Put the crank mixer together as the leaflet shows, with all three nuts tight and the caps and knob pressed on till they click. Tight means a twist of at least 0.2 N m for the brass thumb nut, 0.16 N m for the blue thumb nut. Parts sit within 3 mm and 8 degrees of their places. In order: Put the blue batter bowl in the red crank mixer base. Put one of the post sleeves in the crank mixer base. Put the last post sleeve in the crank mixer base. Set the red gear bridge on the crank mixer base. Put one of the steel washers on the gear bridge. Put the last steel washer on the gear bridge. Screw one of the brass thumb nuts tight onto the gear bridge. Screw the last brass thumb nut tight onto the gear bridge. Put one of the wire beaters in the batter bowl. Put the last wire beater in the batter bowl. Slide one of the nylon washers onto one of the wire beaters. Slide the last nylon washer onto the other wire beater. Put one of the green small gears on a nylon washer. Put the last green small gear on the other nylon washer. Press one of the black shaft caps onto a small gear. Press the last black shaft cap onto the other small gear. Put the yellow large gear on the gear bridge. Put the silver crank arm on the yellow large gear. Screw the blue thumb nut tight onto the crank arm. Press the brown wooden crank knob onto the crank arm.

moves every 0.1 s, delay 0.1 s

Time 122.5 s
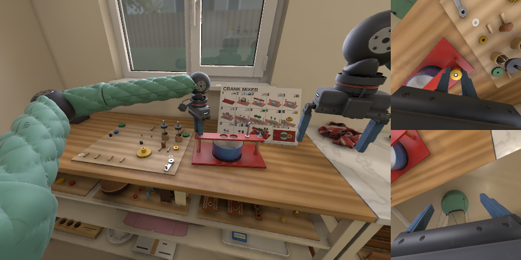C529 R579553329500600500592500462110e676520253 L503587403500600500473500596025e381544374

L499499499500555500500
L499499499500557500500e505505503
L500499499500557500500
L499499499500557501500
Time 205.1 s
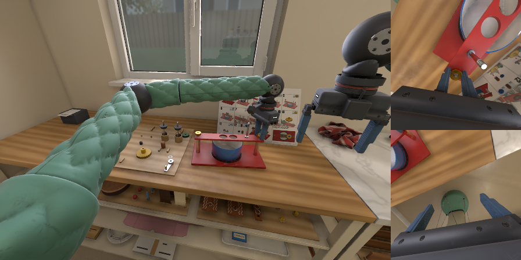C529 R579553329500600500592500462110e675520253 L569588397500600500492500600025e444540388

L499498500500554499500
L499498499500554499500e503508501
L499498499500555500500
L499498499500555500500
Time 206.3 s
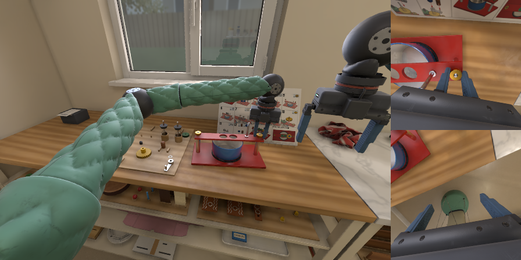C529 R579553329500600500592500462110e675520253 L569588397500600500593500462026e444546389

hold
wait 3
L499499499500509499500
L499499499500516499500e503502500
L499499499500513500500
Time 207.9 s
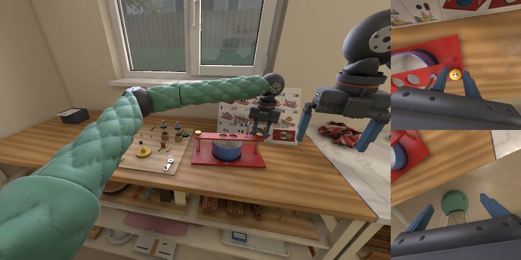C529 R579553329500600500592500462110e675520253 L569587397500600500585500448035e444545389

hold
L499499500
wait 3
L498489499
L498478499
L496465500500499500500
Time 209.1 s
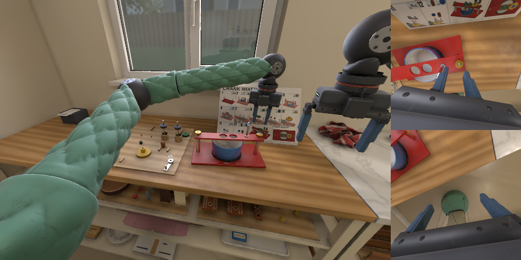C529 R578553329500600500592500462110e675520253 L564566399500600500588500453035e440535387

L456468512500489500500
L450477515500487500500e462495496
L448485516500487500500e460498495
L445493516500486500500e457503494
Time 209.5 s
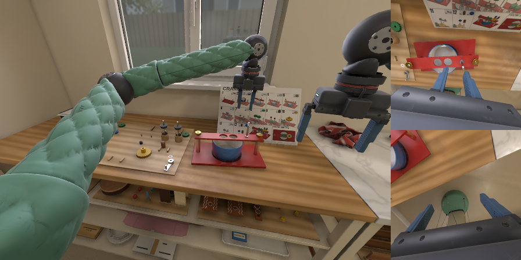C529 R579553329500600500592500462110e676520253 L545556405500600500595500468035e424531385

L444499517500485500500e456508493
L444503517500486500500e457510492
L444506517500486500500e458511491
L446509516500486500500e460512490
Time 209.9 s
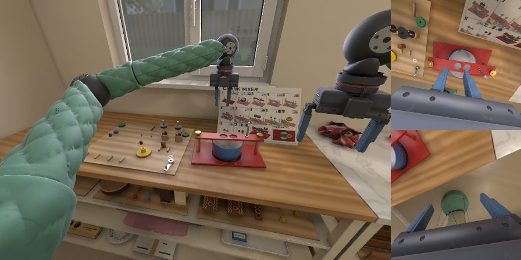C529 R579553329500600500592500462110e676520253 L523557413500600501599500488035e404534381

L447511516500486500500e462512489
L447514516500486500500e463514488
L447515515500486501500e464515487
L448516515500487501500e466514486
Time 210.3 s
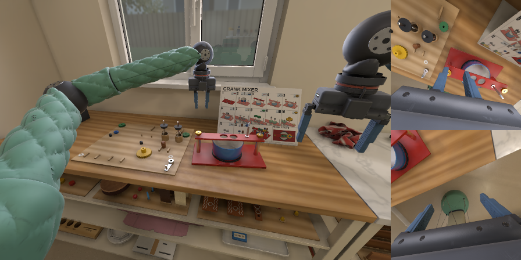C529 R579553329500600500592500462110e676520253 L501563420500600501600500509035e386539375

L449516515500487500500e469513486
L449518515500487500500e470512485
L449519515500486500500
L451520515500487500500
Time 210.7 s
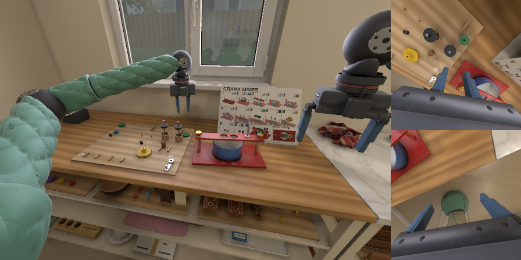C529 R579553329500600500592500462110e676520253 L480571427500600500596500527035e371543368

L453519515500487500500
L457517513500489500500
L466514509500491501500e486505490
L475510507500493501500
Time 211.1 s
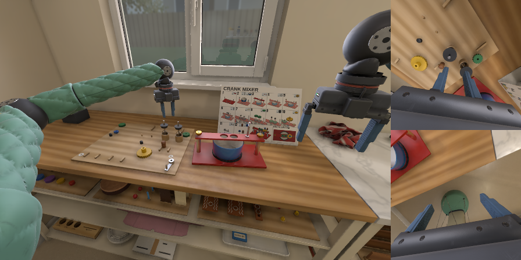C529 R579553329500600500592500462110e677520253 L462579433500600500590500543035e361548361

L484505504501495500500
L491503502
hold
hold
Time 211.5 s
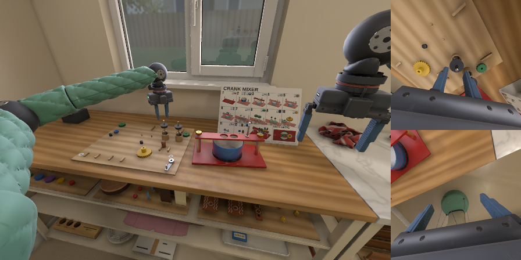C529 R579553329500600500592500462110e677520253 L458581435500600501588499547035e358548359

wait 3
L501498498
L502497498
hold
hold
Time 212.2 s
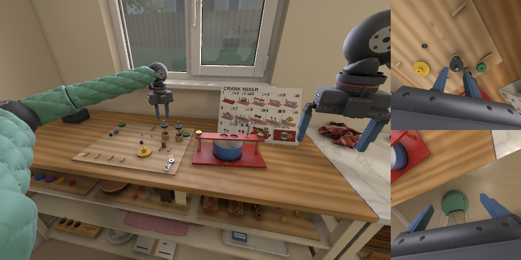C529 R579553329500600500592500462110e677520253 L458581434500600501589499547035e358548359

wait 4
L501505500499500500485
L501512500
L501517500
L501516499
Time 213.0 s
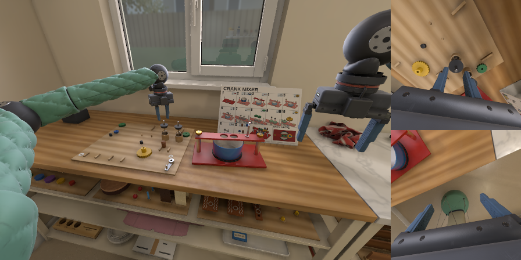C529 R579553329500600500592500462110e676520253 L458584435500600499588500547021e358550360

L501512499
L500507499
L500502499
hold
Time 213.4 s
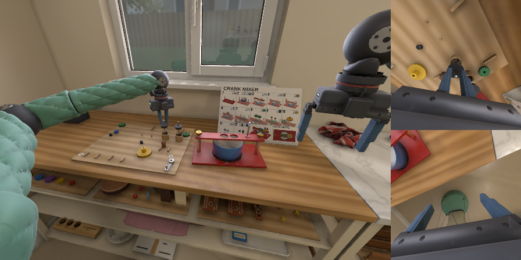C529 R579553329500600500592500462110e677520253 L458590435500600500589500547020e358551359

hold
L501498498500500500480
hold
hold
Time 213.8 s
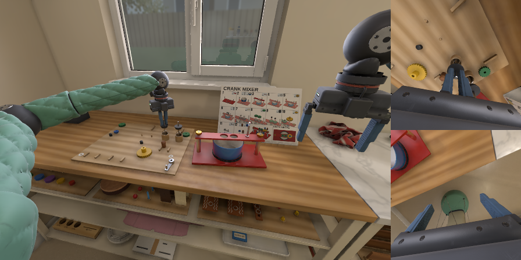C529 R579553329500600500592500462110e677520253 L459590435500600499589500547007e358551359

hold
L500497499
L500492499
L501485499
L501476499
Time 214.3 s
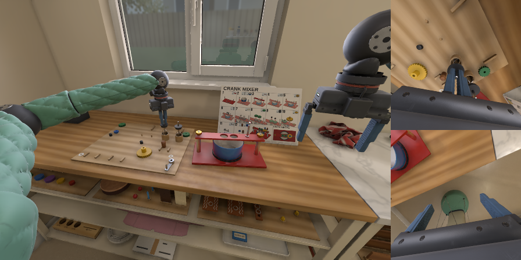C529 R579553329500600500592500462110e677520253 L458587435501600499588500547007e358551359

L501472499
L501474498e507491505
L500481498
L500489499
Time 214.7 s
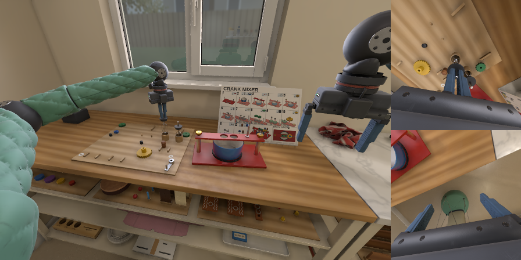C529 R579553329500600500592500462110e677520253 L458579435500600500589500547007e359548360

L500495499
hold
hold
L501488498
L503478497
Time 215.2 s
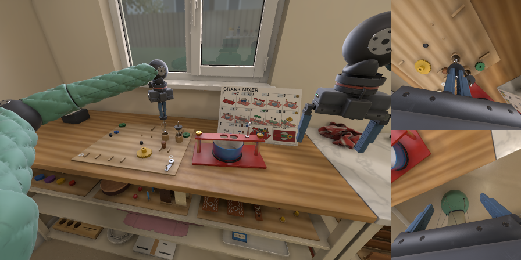C529 R579553329500600500592500462110e677520253 L458578435500600499589500547007e359548360

L508467495
L515463493
L526462488e522484514
L536466483e526483516
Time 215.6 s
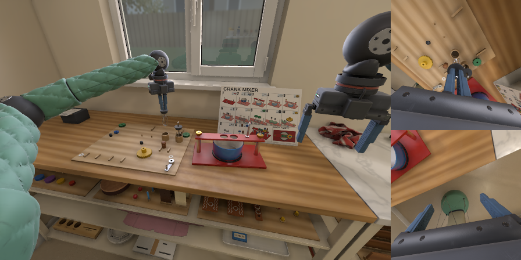C529 R579553329500600500592500462110e677520253 L463565433501600500588500547007e364543363

L544473478e530485518
L548482477e532490519
L551489475e535491520
L552494475e536494520
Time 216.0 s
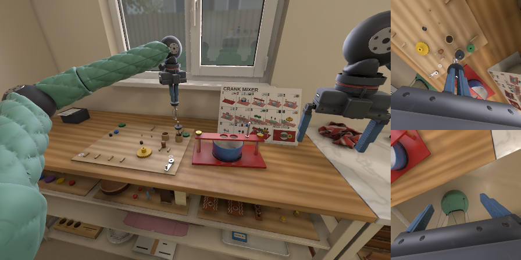C529 R579553329500600500592500462110e676520253 L480555425500600500589500547007e375537369

L552499475e536495519
L552502475500500500500e538496519
L551504476e539497518
L550506476e539499517
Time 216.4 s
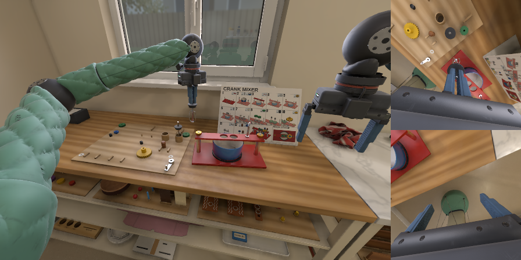C529 R579553329500600500592500462110e676520253 L501556415500600500588500547007e388534375

L550508475e542500517
L548508476e540500515
L542508480e536502513
L533507484e530502510
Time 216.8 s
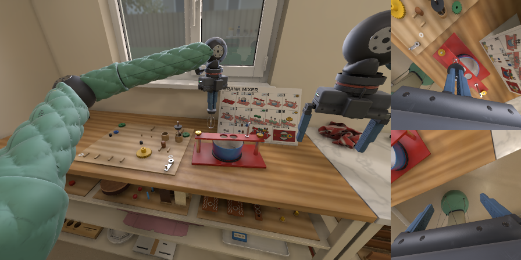C529 R579553329500600500592500462110e676520253 L521560405500600500589501547007e403533381

L524505488
L517503491
L509501494
L502499497
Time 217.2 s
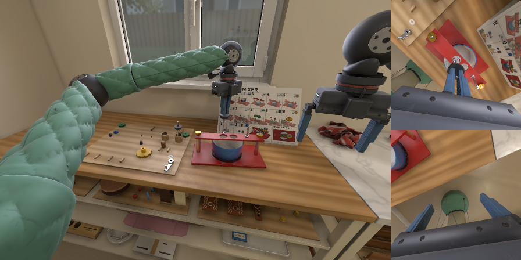C529 R579553329500600500592500462110e676520253 L531562401500600500589500547007e409533383

hold
hold
hold
hold
L498499500
